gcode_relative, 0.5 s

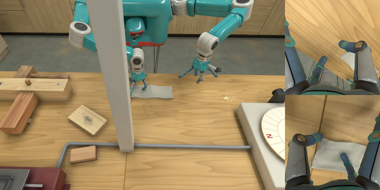R 379 34 863, 0 0 -100, 47 88 -1, 56, tips 0 -34 123, 96 0 108, 0 35 122, -97 0 108. L 421 348 979, 0 0 -100, 100 3 0, 39, tips 0 26 123, 96 0 108, 0 -26 123, -92 0 112. Camera 1118 84 1642, -65 -2 -76, -3 100 0

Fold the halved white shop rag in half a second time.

T1 G91 G1 X2.7 Y6.3 Z24.2 A0.1 B0.0 C2.8 S44.5
T1 M100 (thumb) 0.0 6.4 0.0
T1 M100 (middle) 0.0 -9.8 0.2
T2 G91 G1 X0.0 Y0.0 Z0.0 A0.0 B0.0 C0.0 S38.3
